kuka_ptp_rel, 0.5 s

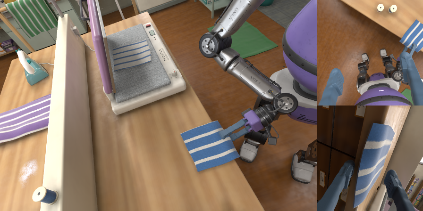R joints 8 34 -67 104 -41 -102 21, 369 -289 9, 65 -64 -40, 29 -28 92, 56. L joints 89 -6 -61 64 75 -115 66, 511 -53 392, 0 0 -100, 0 -100 0, 100. Torso joints 310. Camera 700 -249 657, -45 -42 -79, -46 87 -20

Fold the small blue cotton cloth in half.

R: PTP_REL {A1 -0.02, A2 0.01, A3 0.07, A4 0.07, A5 0.04, A6 0.01, A7 -0.06}
R: GRIP(8.7)
L: PTP_REL {A1 -0.01, A2 0.03, A3 0.01, A4 0.06, A5 0.01, A6 -0.01, A7 0.03}
